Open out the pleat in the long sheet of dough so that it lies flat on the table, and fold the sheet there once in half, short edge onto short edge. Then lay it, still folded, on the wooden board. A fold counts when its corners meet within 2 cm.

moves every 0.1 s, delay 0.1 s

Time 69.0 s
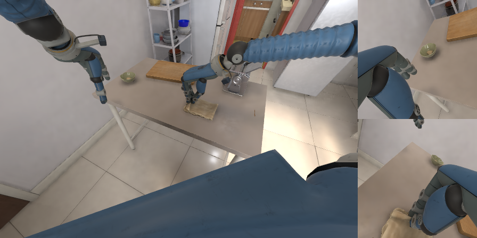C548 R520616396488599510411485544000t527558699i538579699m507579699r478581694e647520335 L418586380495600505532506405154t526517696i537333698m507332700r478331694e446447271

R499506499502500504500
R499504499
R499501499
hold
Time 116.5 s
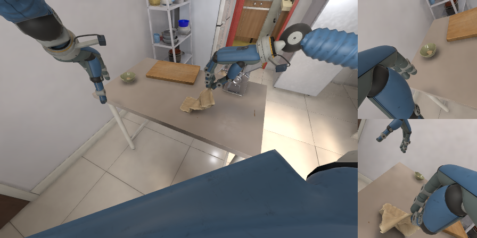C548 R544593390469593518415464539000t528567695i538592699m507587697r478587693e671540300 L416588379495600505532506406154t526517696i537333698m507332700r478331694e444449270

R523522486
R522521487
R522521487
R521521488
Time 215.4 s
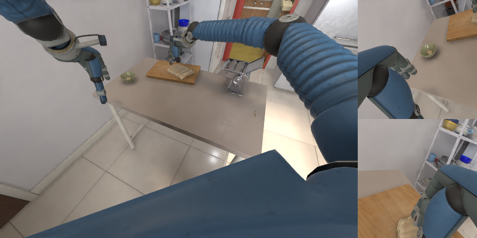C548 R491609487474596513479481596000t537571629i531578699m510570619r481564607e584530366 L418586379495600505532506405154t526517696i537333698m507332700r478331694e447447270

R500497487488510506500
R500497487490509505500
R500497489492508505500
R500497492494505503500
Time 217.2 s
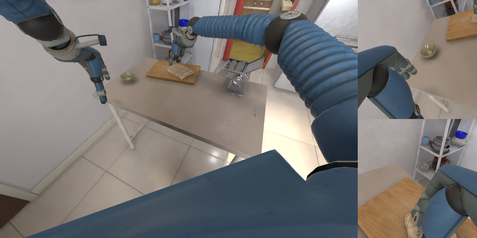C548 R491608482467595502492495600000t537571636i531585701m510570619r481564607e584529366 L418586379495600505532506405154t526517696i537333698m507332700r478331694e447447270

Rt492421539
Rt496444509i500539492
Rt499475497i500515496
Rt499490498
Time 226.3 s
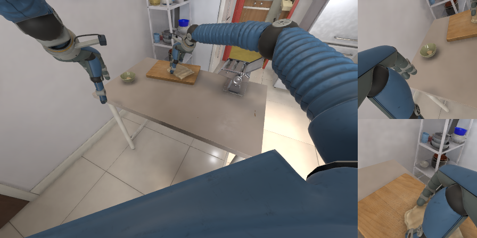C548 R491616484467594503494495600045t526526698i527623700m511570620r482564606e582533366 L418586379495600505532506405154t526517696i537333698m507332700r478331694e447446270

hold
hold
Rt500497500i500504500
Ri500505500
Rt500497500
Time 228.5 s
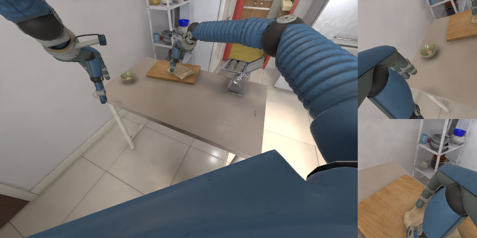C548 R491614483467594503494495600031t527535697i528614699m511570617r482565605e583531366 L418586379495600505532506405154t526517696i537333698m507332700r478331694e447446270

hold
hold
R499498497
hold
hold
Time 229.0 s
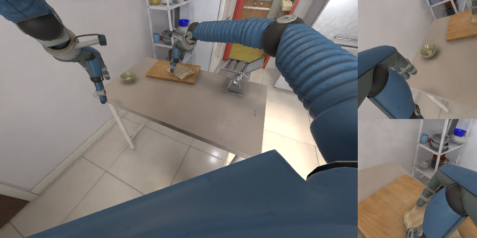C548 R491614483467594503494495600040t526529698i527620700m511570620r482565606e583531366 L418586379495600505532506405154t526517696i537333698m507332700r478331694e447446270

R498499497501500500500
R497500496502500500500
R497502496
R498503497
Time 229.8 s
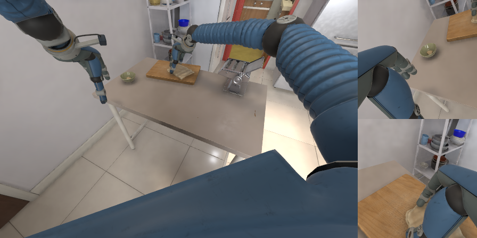C548 R491616482467594504494493600040t526529698i527620700m511570620r482565606e584531366 L418586380495600505532506405154t526517696i537333698m507332700r478331694e447446270

Rt500499500i500501500
R500501498
hold
hold
Rt499497500i499504500
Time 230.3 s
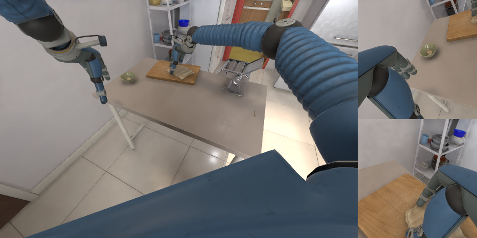C548 R491617483467594504494493600040t527529698i527620700m511570620r482565606e584533366 L418587380495600505532506405154t526517696i537333698m507332700r478331694e447447270

Rt499496501i499505501
Ri499505501
Rt499496500i499504500
Rt499497500
Rt499497500
R500500497i500501500
Ri500500499
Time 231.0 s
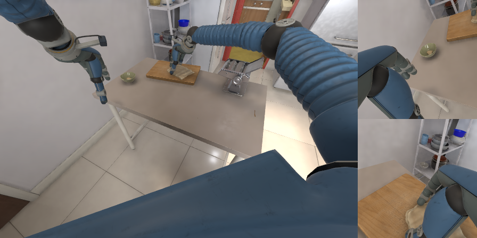C548 R491617483467594504494493600046t527526698i526625699m511570620r482565606e584533366 L418587380495600505532506405154t526517696i537333698m507332700r478331694e447447270

Ri500499500
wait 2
R500501497i500499500
R500502498i500498500
R500503498
R500504498
Ri500498500
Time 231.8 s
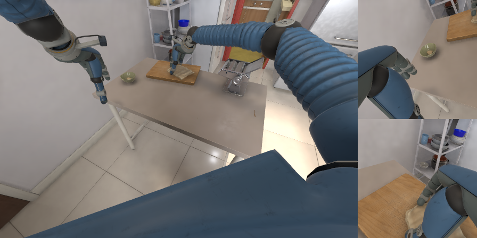C548 R491617483467594504494494600046t527525698i526624700m511570620r482565606e584533366 L418587380495600505532506405154t526517696i537333698m507332700r478331694e447447270

Rt498495500i500502500
R499504498
R499504499t498495500i500503500
Rt498495500
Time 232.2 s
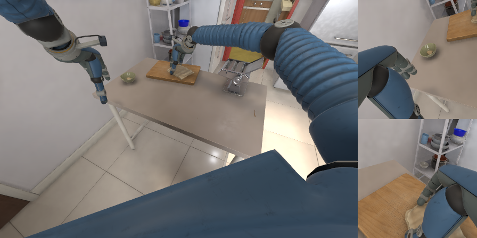C548 R491617483467594504494494600047t527524698i526625700m511570620r482565606e583534366 L418587380495600505532506405154t526517696i537333698m507332700r478331694e447447270

Rt498495500i500502500
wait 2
Rt497496500
hold
R499502496i500499500
R499498496
R499494496t497496500
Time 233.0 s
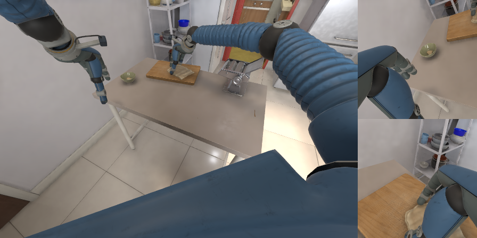C548 R491617484467594503494494600050t527523698i526627700m511570620r482565606e583534366 L418587380495600505532506405154t526517696i537333698m507332700r478331694e447447270

R500488497
R500484497502499499500
R501481496503497497500t499500500
R501480494505495496500t502503500
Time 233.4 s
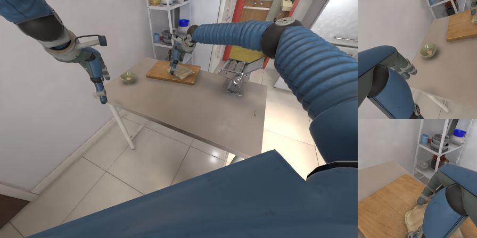C548 R491615483467594504494493600053t524519698i527626700m511570620r482565606e584532366 L418587379495600505532506405154t526517696i537333698m507332700r478331694e447447270

R502479493506493494500
R504478492508492493500e506495499
R505478492509490493500e508495498
R507477491509489493500e511495497
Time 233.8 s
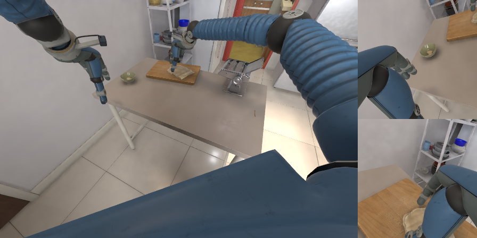C548 R492610482472596508487488598050t526522698i527626700m511570620r482565606e586527365 L418587379495600505532506405154t526517696i537333698m507332700r478331694e447447270

R510479492509489493500e512494497
R511481492508491494500e512496497
R511485493507492494500
R509489494505494496500
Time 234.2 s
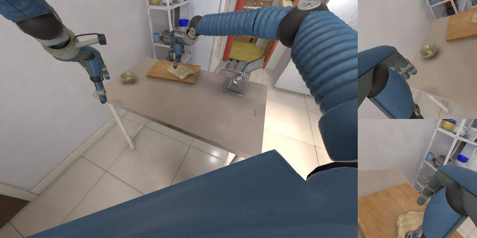C548 R496602481479596517474477594050t526522698i527626700m511570620r482565606e594522363 L418585380495600505532506405154t526517696i537333698m507332700r478331694e447447269

R505493496503496497500
hold
hold
hold
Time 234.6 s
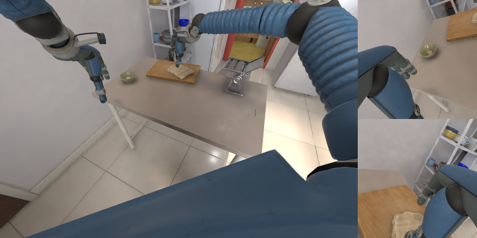C548 R498600481481596520469475592050t526522698i527626700m511570620r482565606e596521362 L418585380495600505532506405154t526517696i537333698m507332700r478331694e447446269

Rt501501500i500501500
Rt526514501i500517499m500501509r500500502
Rt566544491i505548492m498518549r500499525
Rt584578466i511578474m496585579r495541575
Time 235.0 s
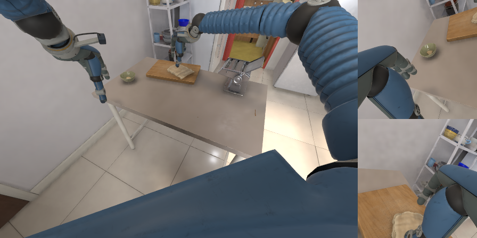C548 R498600481481596520469475592049t532525698i526630700m511570622r482565607e596521362 L418585380495600505532506405154t526517696i537333698m507332700r478331694e447446269

Rt559602439i515575462m497654544r489622573
Rt501603428i514546471m500652489r489655526
Rt477568450i509518485m501590462r494617478
Rt483526481i505508492m501518487
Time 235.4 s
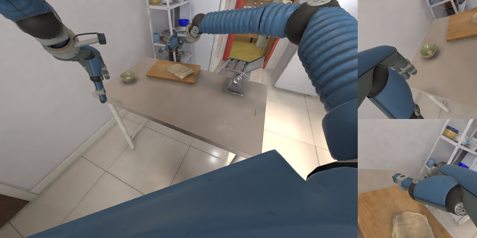C548 R498600481481596520469475592057t618633640i541718665m507715687r471676690e596521362 L418585380495600505532506405154t526517696i537333698m507332700r478331694e447446269

Rt495499502i497488511m500487511r499515487
Rt497476517i486441538m499426534r501469519
Rt481456521i485387543m500361502r505394525
Rt463437512i492375522m503356443r511349475
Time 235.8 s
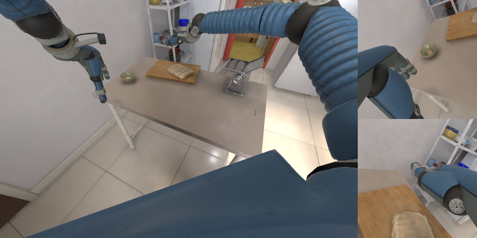C548 R498600481481596520469475592029t596655627i540705677m507714687r470720667e596521362 L418585380495600505532506405154t526517696i537333698m507332700r478331694e447446269

Rt450433493i499419502m504412427r510383421
Rt461454488i502466495
Rt479475494i500493498m501496487
Rt491496495m500499491r500500491
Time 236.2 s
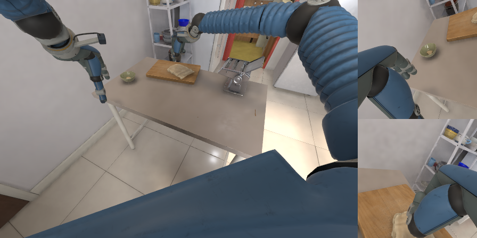C548 R498600480481596520469475592000t548577635i530587701m510571629r481565615e596520362 L418585379495600505532506405154t526517696i537333698m507332700r478331694e447446269

R500499499t498497497i500497499
R501500501502499500500t497498497i501494498
R503501505505498500500i501493498
R506503509507498499500
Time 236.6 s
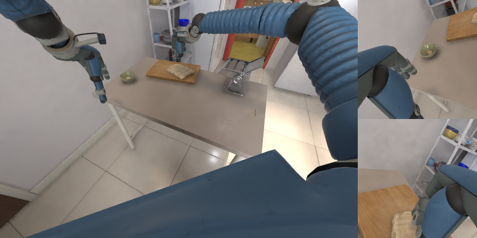C548 R498600481481596520469475592000t538571629i531581699m510570620r481565606e596521362 L418585380495600505532506405154t526517696i537333698m507332700r478331694e447446269

R507505512509497499500
R507507514509497498500i500501500
R507509514510497499500
R507511515510497499500
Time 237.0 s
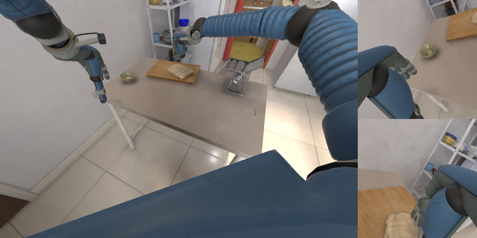C548 R500602485482594527465468588000t537571629i532576698m510570620r481565606e597522362 L418585380495600505532506405154t526517696i537333698m507332700r478331694e447446269

R507512514510497499500
R506513514509497499500
R504514512508498499500
R503515511507498499500
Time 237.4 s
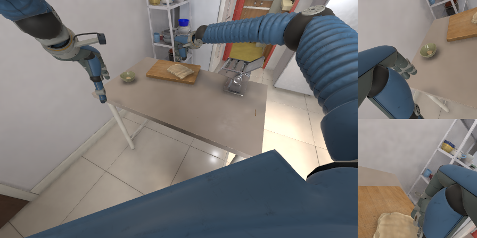C548 R502606491482592536462460583000t537571629i532577698m510570620r481565606e597526363 L418585380495600505532506405154t526517696i537333698m507332700r478331694e447446269

R501514509507499500500
R501514507505499500500
R500512505504500500500
R500508502503500500500
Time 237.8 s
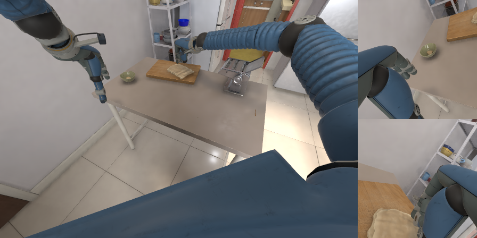C548 R503611496482589541460455580000t537571629i532577698m510570620r481565606e596532364 L418585380495600505532506405154t526517696i537333698m507332700r478331694e447446269

hold
hold
hold
hold
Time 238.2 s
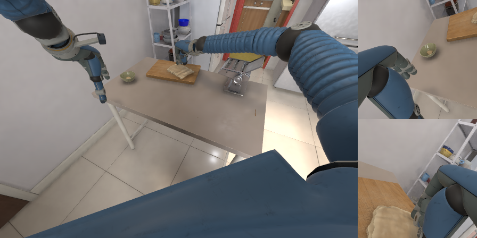C548 R504613497482588544460453578000t537571629i532577698m510570620r481565606e596535364 L418585379495600505532506405154t526517696i537333698m507332700r478331694e447446269

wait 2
R499501499
R499503501
R498504503
R498503505
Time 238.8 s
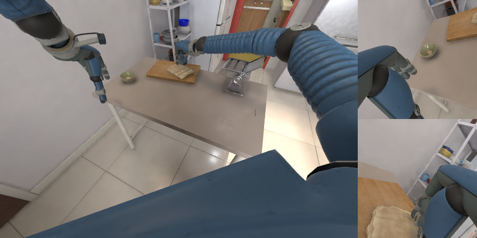C548 R503614497481588544460453578000t537571629i532577698m510570620r481565606e596535364 L418585379495600505532506405154t526517696i537333698m507332700r478331694e447446269

R498501504
R499499504
R499499502
R499500501
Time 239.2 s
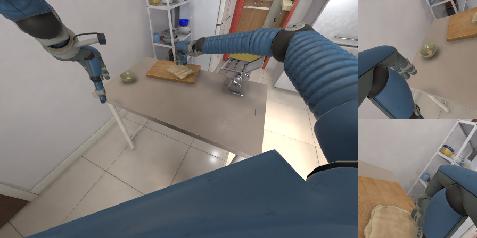C548 R503615500481588543460453579000t537571629i532577698m510570620r481565606e593535365 L418585379495600505532506405154t526517696i537333698m507332700r478331694e447446269

R499501500
R499502498
hold
R500501497i500499500
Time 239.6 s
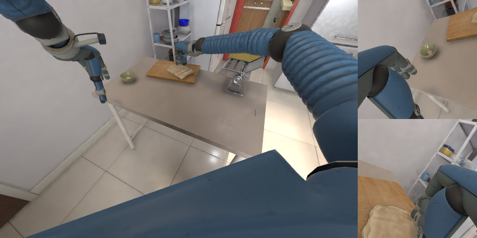C548 R503616501481588543460453578000t537571629i532577698m510570620r481565606e591535365 L418585379495600505532506405154t526517696i537333698m507332700r478331694e447446269

R500500496500500500500
hold
hold
R500500497
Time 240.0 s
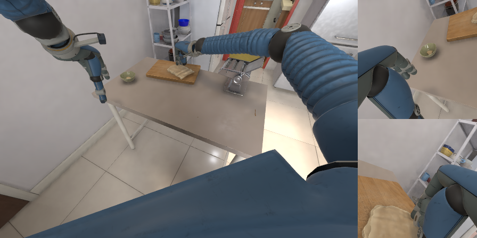C548 R503616501481588543460453578000t537571629i532576698m510570620r481565606e591536365 L418585380495600505532506405154t526517696i537333698m507332700r478331694e447446269

hold
hold
Ri500501500
hold
Ri500500499
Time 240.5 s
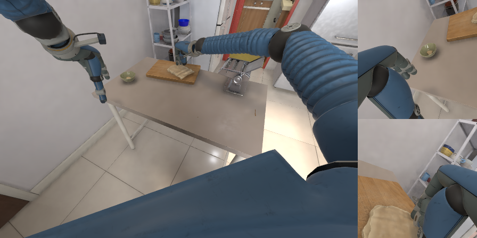C548 R503616501481588543460453578000t537571629i532576698m510570620r481565606e591536365 L418585380495600505532506405154t526517696i537333698m507332700r478331694e447446269

Ri500499499
Ri500497499
Ri501494498
Ri501492497
Ri502491497
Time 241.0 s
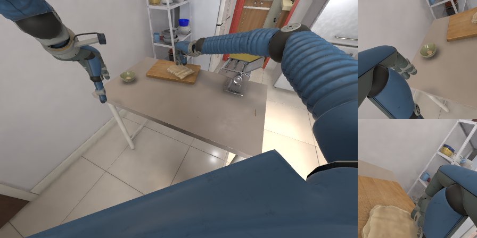C548 R503616501481588543460453578000t537571629i532575697m510570620r481565606e591536365 L418585380495600505532506405154t526517696i537333698m507332700r478331694e447446269

Ri502491497
Ri501492497
hold
hold
